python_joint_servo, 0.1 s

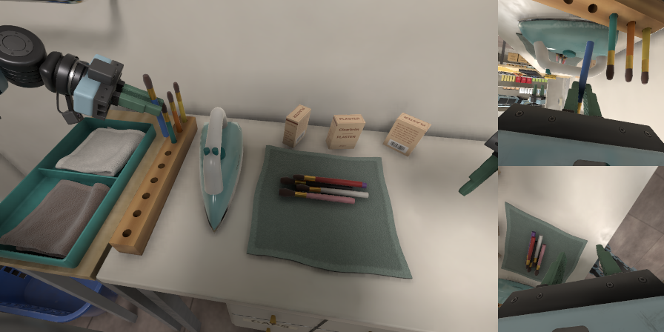R joints 138 62 -93 121 -75 97 -69, 420 -285 1011, 0 0 -100, -79 -62 0, 56. L joints 115 65 -86 91 140 -55 107, 571 256 1004, 22 -84 -50, 97 19 11, 11. Torso joints 384. Base. Head 9 49. Camera 200 12 1284, 65 10 -75, 15 -99 0
right.servo_j([2.401, 1.086, -1.620, 2.110, -1.313, 1.697, -1.201])
right.gripper.move(0.056)
left.servo_j([2.002, 1.131, -1.497, 1.597, 2.450, -0.965, 1.866])
left.gripper.move(0.011)
torso.move(0.384)
base.move(0.000, 0.000, 0.000)
head.move(0.152, 0.849)

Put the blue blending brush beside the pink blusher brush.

left.servo_j([2.084, 1.112, -1.512, 1.648, 2.400, -0.961, 1.874])
left.gripper.move(0.007)
head.move(0.154, 0.849)
